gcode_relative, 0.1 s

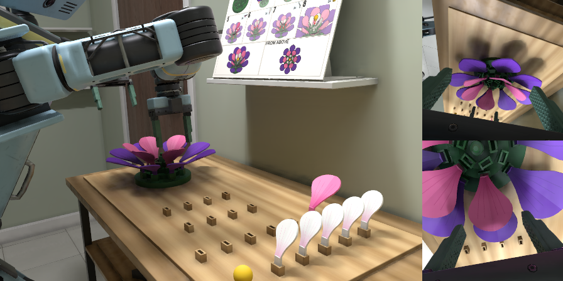R 450 -104 142, 1 -14 -99, 100 2 0, 80. L 401 203 225, 2 -44 -90, 100 8 -2, 110. Base. Camera 4 -1014 351, 52 83 -21, 84 -53 -4

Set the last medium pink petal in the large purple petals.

T1 G91 G1 X3.9 Y-17.6 Z6.2 A-0.5 B-0.2 C3.8 S79.5
